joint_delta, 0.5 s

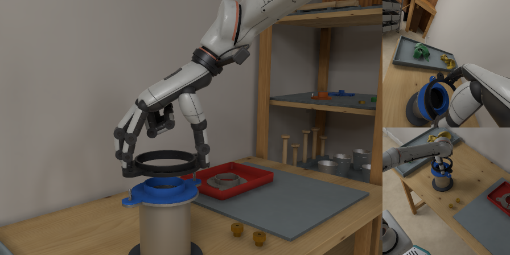R joints -2 8 105 24 58 -92, 605 139 205, 2 -1 -100, 55 83 1, 127, tips 21 -6 177, 34 142 178, 9 142 178, -15 61 80, -31 60 72. Torso joints 505. Base. Camera 27 574 404, 74 -64 -18, -65 -76 0

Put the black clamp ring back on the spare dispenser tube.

R493506517526491469485t502547500i498474503m500477500r500500500l501500500 B500500500
